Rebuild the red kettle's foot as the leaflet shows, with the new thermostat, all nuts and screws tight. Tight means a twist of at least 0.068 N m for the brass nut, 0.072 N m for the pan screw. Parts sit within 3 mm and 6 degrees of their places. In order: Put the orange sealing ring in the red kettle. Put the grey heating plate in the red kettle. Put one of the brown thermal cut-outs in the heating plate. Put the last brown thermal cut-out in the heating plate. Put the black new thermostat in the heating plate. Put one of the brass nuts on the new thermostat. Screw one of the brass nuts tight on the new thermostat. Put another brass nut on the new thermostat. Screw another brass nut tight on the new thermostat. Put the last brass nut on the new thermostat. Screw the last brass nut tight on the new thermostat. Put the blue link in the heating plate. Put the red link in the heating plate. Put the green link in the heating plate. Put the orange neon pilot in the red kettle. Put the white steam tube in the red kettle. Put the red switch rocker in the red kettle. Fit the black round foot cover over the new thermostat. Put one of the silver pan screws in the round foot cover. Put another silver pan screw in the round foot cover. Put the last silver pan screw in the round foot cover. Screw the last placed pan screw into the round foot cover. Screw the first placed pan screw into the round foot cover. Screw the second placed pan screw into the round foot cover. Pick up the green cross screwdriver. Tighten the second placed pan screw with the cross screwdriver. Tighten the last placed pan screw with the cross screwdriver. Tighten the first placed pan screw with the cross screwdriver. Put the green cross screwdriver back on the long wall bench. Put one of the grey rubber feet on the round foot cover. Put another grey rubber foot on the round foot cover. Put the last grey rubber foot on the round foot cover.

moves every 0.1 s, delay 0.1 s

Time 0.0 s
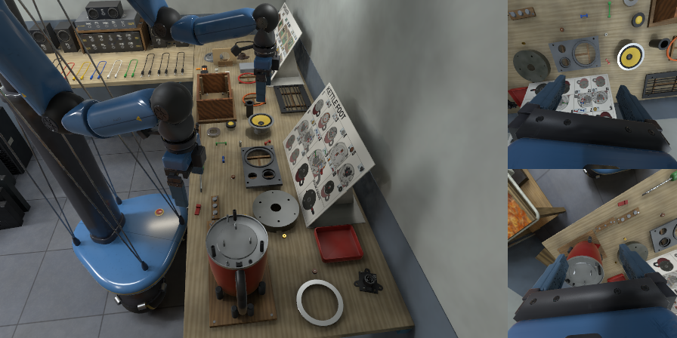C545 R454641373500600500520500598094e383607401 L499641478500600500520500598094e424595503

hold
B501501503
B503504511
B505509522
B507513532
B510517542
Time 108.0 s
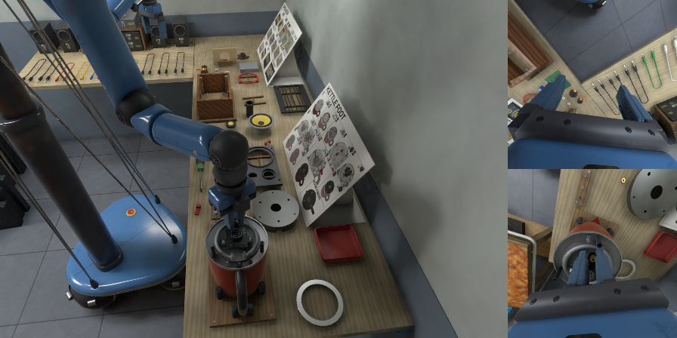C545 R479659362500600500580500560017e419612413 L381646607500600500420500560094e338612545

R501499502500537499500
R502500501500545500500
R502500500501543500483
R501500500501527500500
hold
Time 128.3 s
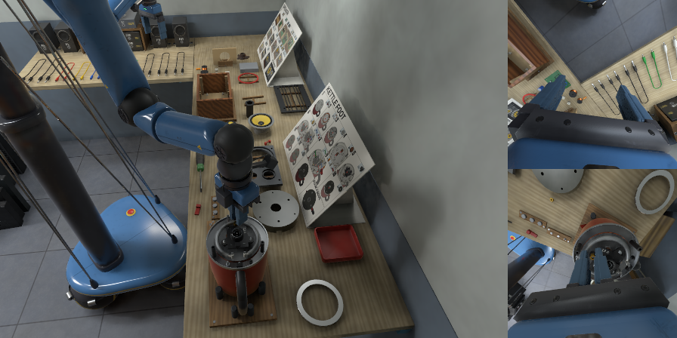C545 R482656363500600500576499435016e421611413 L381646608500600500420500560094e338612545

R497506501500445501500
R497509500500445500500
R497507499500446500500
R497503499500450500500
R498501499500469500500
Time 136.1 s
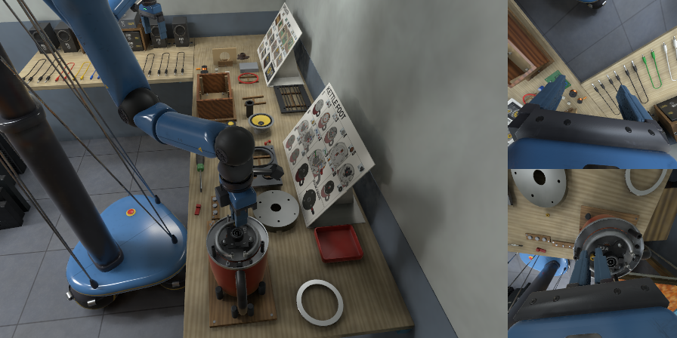C545 R482656362500600500553500415013e422611412 L381646608500600500420500560094e338612545

R496501500500445500500
R497502501500445500500
R497506501500446500500
R497509500500446500500
R497507499500445501500
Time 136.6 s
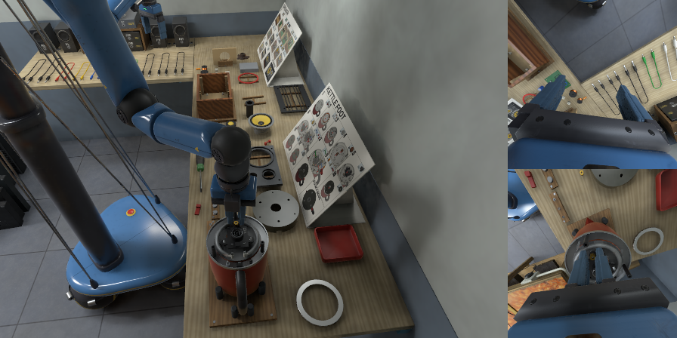C545 R480658363500600500600500503016e420612413 L381646608500600500420500560094e338612545

R497504499500449500500
R499501499500469500500
R500501499500490500500
hold
hold
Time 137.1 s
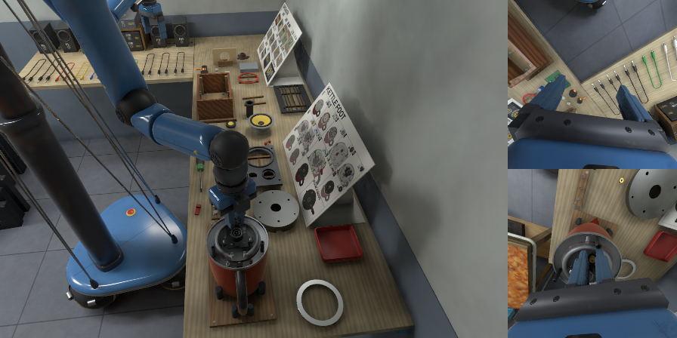C545 R480660362500600500581500559016e419612414 L381646608500600500420500560094e338612545

hold
R499499501500500500484
hold
R500499500
hold
hold
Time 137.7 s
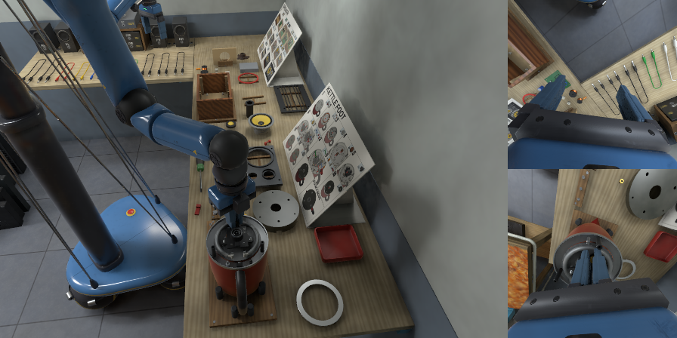C545 R479660363500600500581500559009e419612414 L381646608500600500420500560094e338612545

hold
R500500499500504500500
R501500500500523500500
R502500500499544500500
R503500500499553500500
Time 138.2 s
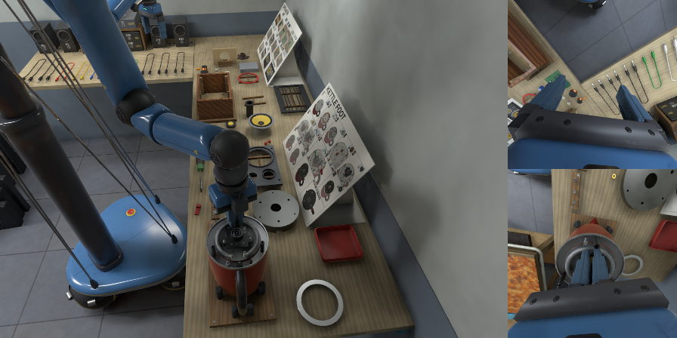C545 R480660363500600500593500537009e419612414 L381646608500600500420500560094e338612545

R503500499500554500500
R503500499500554499500
R502500499500555499500
R502500498500554500500
R501500497500554500500
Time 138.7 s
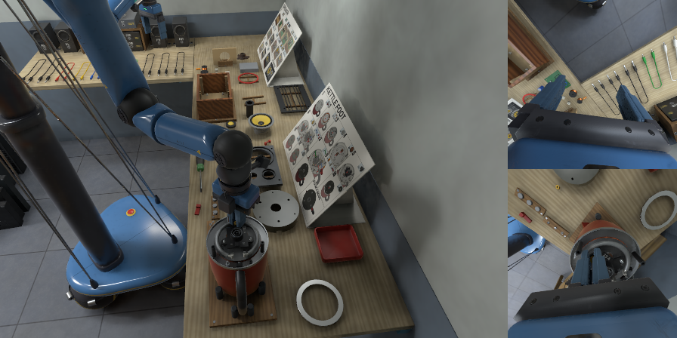C545 R482660362500600500579500438009e420612413 L381646608500600500420500560094e338612545

R501500497500554500500
R500500497500551500515
R500500498499531500504
R500500499499511500500
hold
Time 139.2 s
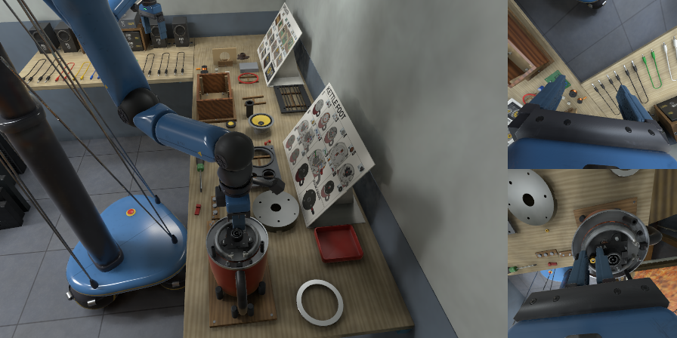C545 R482660361500600500511500401022e421611412 L381646608500600500420500560094e338612545

hold
hold
R500498501500496500500
R501492502500477500500
R501488504500456500503
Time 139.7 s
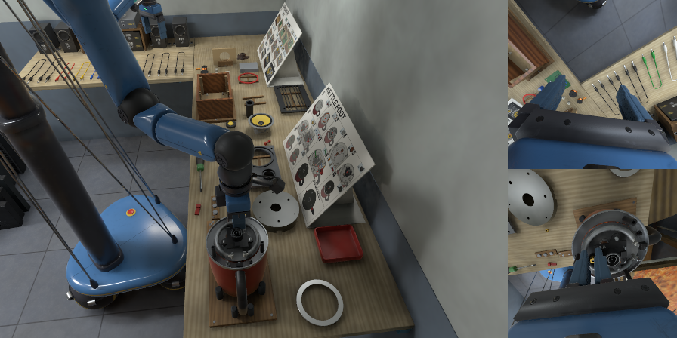C545 R482659361500600500517500402013e421611413 L381646607500600500420500560094e338612545

R499491503500447500500
R496497501500446500500
R496500500500445500500
R497502501500445501500
R497506501500446501500
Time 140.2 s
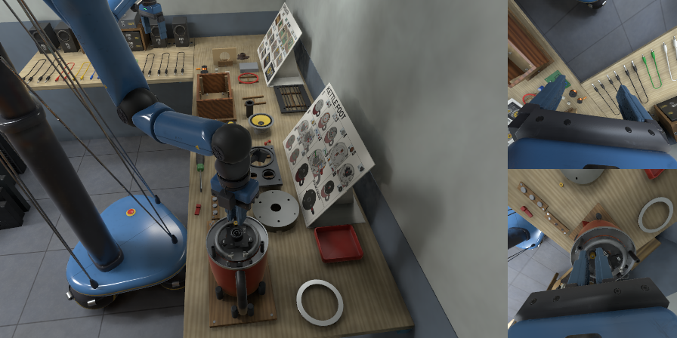C545 R481656363500600499593499463016e420612413 L381646608500600500420500560094e338612545

R497509500500446500500
R497507499500446500500
R497504499500449500500
R499502499500468500500
R500501499
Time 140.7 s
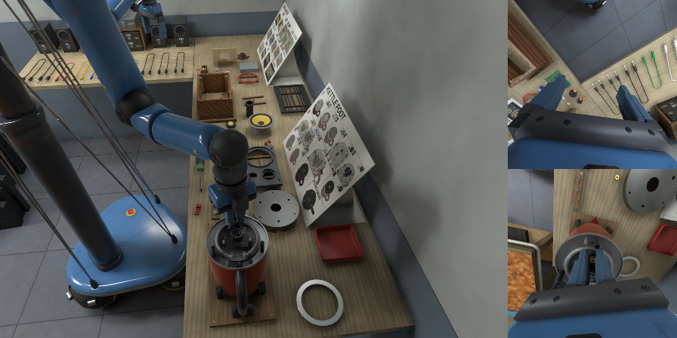C545 R479660363500600500583500556016e419612414 L381646608500600500420500560094e338612545

hold
hold
R500499500500500500484
hold
hold
hold
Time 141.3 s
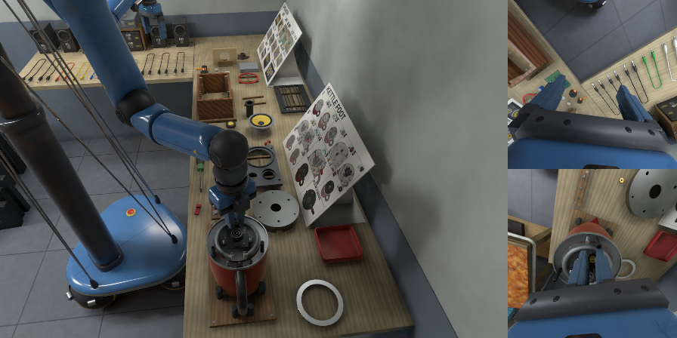C545 R480660362500600500581500559011e419612414 L381646608500600500420500560094e338612545

R500500500
hold
R500500500500504500500
R501500501500523500500
R502500501500544500500
R502500501500553500500
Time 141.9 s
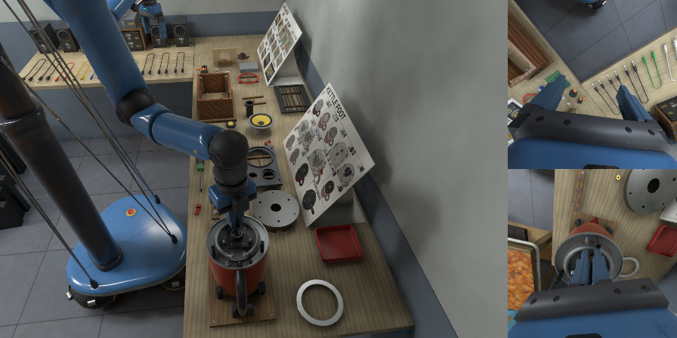C545 R480660362500600500589500545009e419612414 L381646608500600500420500560094e338612545

R503500500501554500500
R503500499501554500500
R502500499500554500500
R502500498500555500500
R502500498500555500500
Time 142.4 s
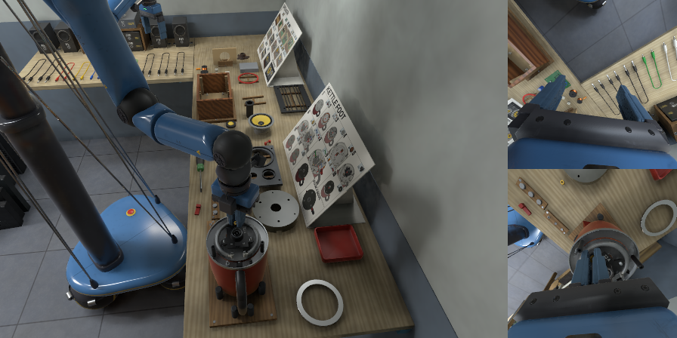C545 R481660362500600500585500447009e421611413 L381646608500600500420500560094e338612545

R501500498499554500500
R501500497499550500515
R501500498500531500504
R500500499500511500500
hold
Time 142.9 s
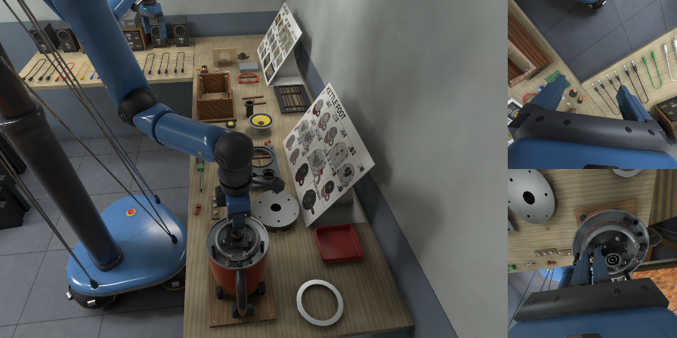C545 R482660361500600500512500401016e421611412 L381646608500600500420500560094e338612545

hold
hold
R500499501500496500500
R501492502500477500500
R502487504500456500503
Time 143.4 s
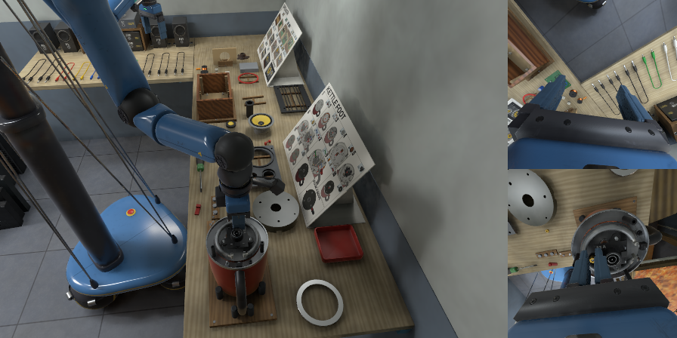C545 R482660361500600500513500401013e421611412 L381646607500600500420500560094e338612545

R499490503500447500500
R496497501500445500500
R496501500500446500500
R497502500500446500500
R497506501500445500500
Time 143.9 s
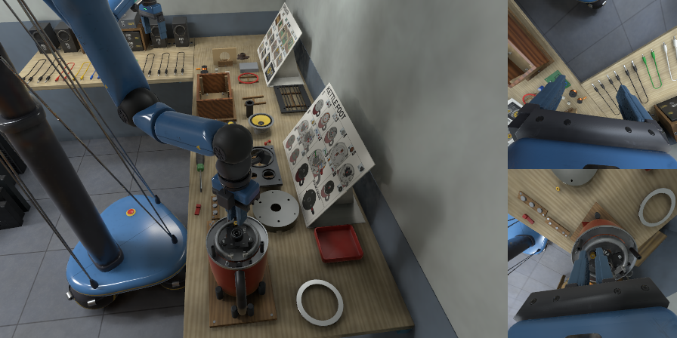C545 R481656363500600500588500453016e421611413 L381646608500600500420500560094e338612545

R497509501500445500500
R497507500500446500500
R497504499500450500500
R498502499500469500500
R500501499500489500500
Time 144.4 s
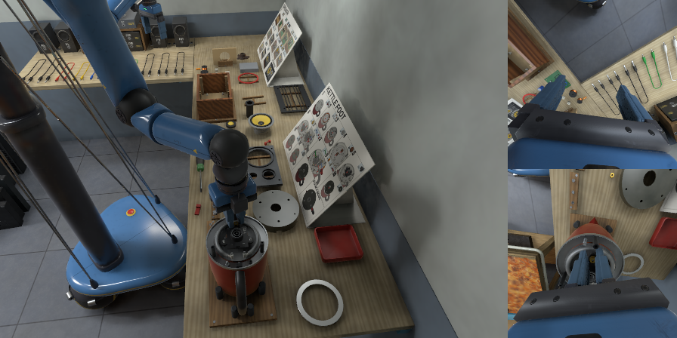C545 R480660363500600500586500551016e419612414 L381646608500600500420500560094e338612545

hold
hold
R500500500500500501484
hold
hold
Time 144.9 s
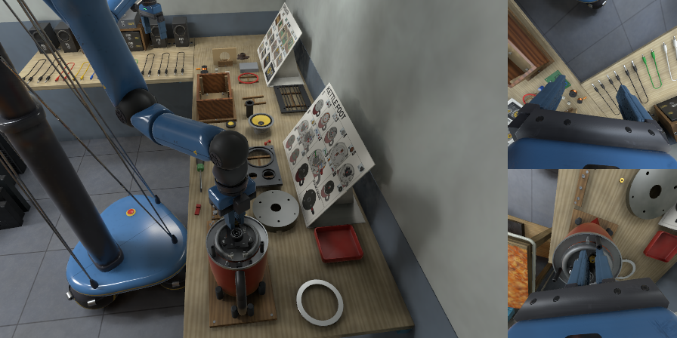C545 R480660362500600500581500559016e419612414 L381646608500600500420500560094e338612545

hold
R500499500500504500500
R501499500500524500500
R502499501500544500500
R502499501500553499500
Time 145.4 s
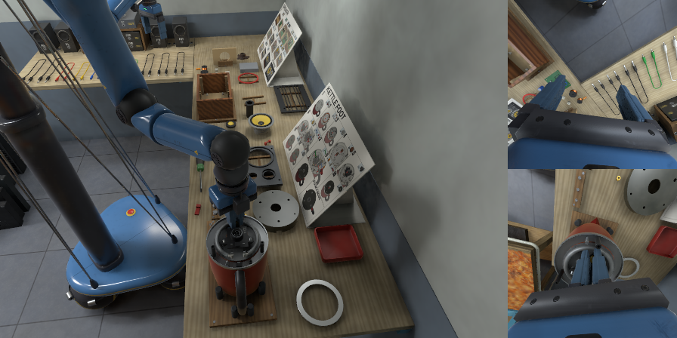C545 R480660363499600500589501546009e420612414 L381646608500600500420500560094e338612545

R503499500500554499500
R503499499500554500500
R502499499500554500500
R502500498500555500500
R502500498500555500500
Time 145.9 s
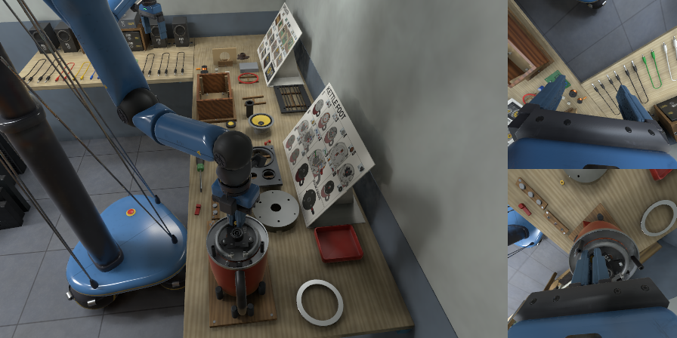C545 R481660362500600500585500447009e421611413 L381646608500600500420500560094e338612545

R501500498500554500500
R501499497499550500515
R500499498499532500504
R500499499500511500500
hold
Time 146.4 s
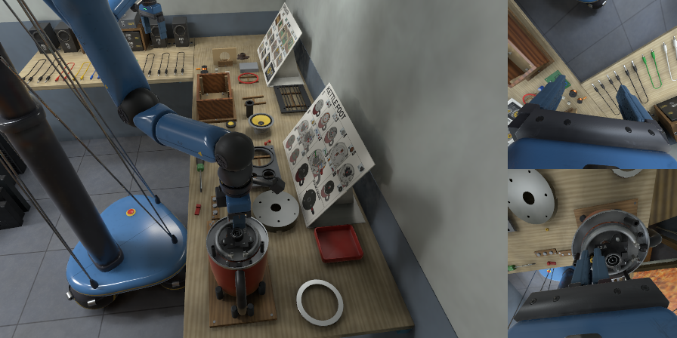C545 R482660361500600500512500401009e421611412 L381646608500600500420500560094e338612545

hold
hold
R500499501500496500500
R501493502500477500500
R501487504500456500503
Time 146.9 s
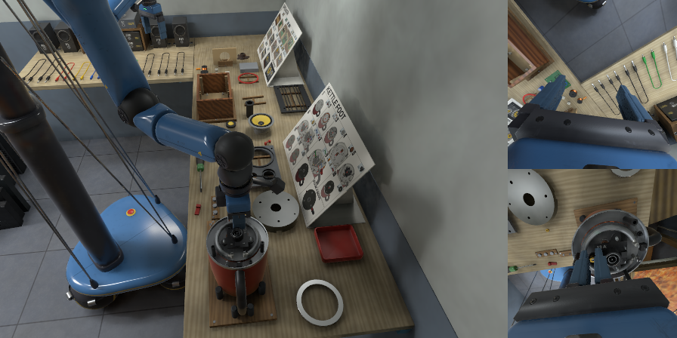C545 R482659362500600500518500402013e421611412 L381646608500600500420500560094e338612545

R499490503500447500500
R496497501500446500500
R496501500500446500500
R497503500500445500500
R497506501500445500500
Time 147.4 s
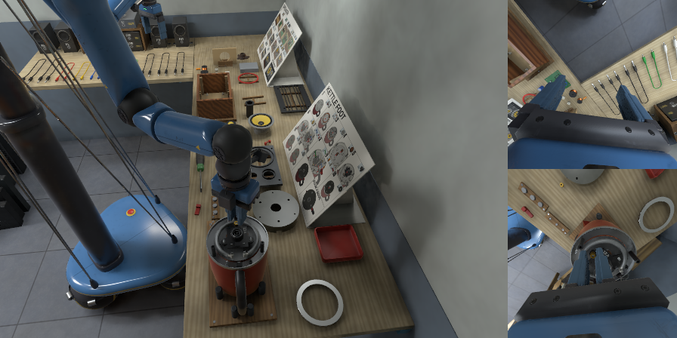C545 R481656363500600500593500462016e421611413 L381646608500600500420500560094e338612545

R497508501500445500500
R497507500500446500500
R497505499500450500500
R498502499500469500500
R500501499500489500500
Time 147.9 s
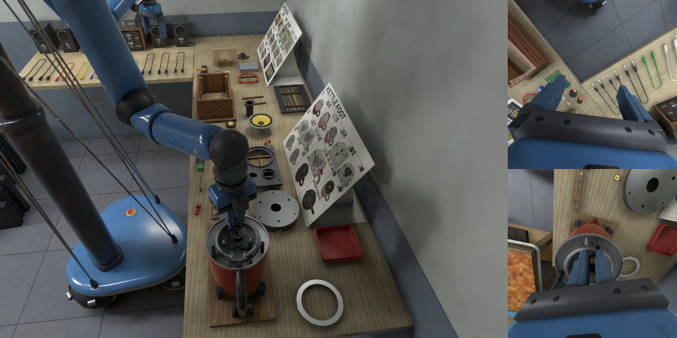C545 R479660363500600500583500556016e419612414 L381646608500600500420500560094e338612545

hold
hold
hold
R500499499500501501484
hold
R500499500500500500500
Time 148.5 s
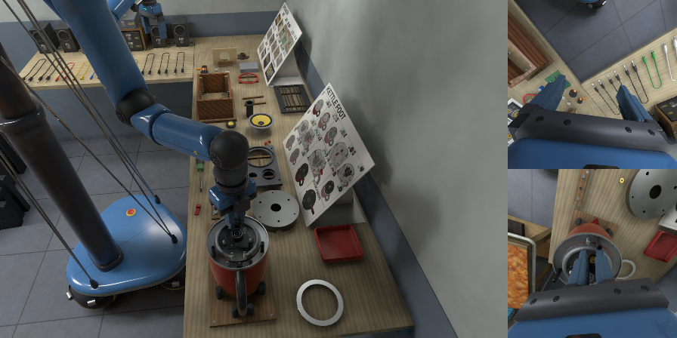C545 R480660362500600500581500559016e420612414 L381646608500600500420500560094e338612545

hold
R500500500
hold
R500500500500504500500
R501500500500523500500
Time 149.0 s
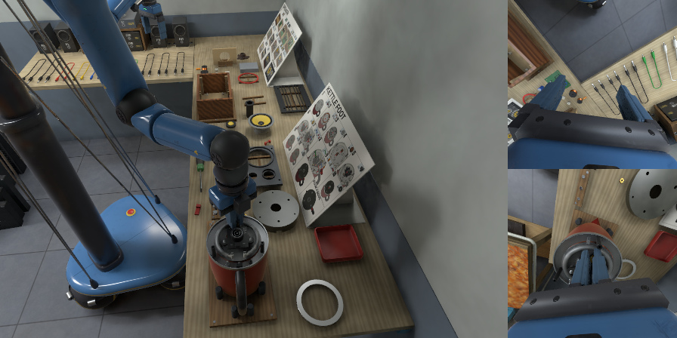C545 R480660362499600500581500559009e420612414 L381646608500600500420500560094e338612545

R502500501500544500500
R503500501500553500500
R503500500500554500500
R503500499500554500500
R503500499500555500500
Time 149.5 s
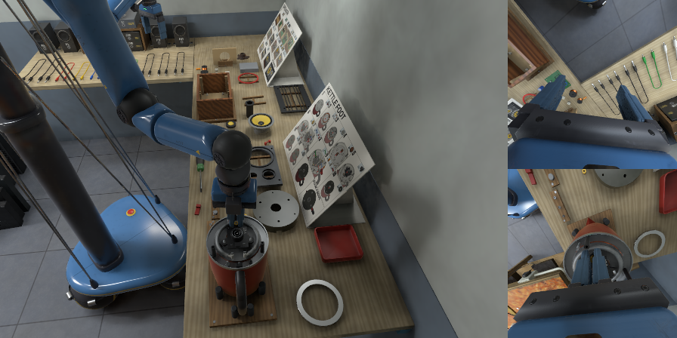C545 R481660363499600500599501486009e420612413 L381646608500600500420500560094e338612545

R502500498499555500500
R502500498499554500500
R501500497499554500500
R501500497499551499515
R501500498499531499504
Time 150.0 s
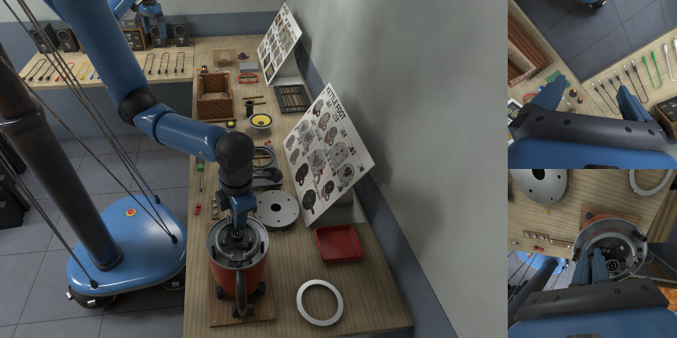C545 R482660362499600500537501407009e422611412 L381646608500600500420500560094e338612545

R500500499500511500500
hold
R500500500
hold
R500499501500496500500
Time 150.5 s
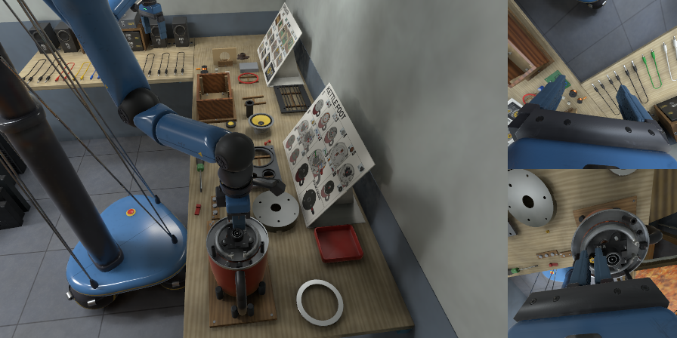C545 R482660361499600500510500400013e422611412 L381646608500600500420500560094e338612545

R501492502500476500500
R501487503500456500503
R499490502500447500500
R496497501500445500500
R496501501500446500500
